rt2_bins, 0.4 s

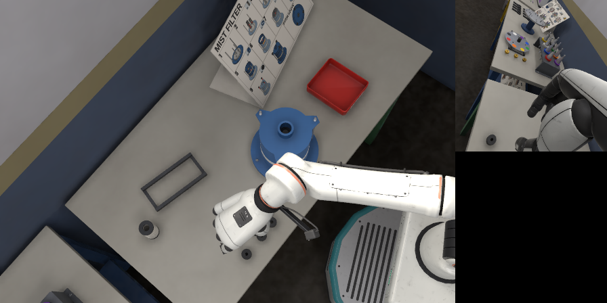R 593 150 1095, 1 0 -100, 69 72 1, 25, tips 21 34 177, 22 99 178, 9 62 105, -14 57 94, -30 55 85. Camera 474 298 2308, 18 -27 -95, -95 -29 -9

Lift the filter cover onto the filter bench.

0 125 68 144 128 129 122 208 128 128 128 128 128 128 128 128 128 128 128 128 128 128 128
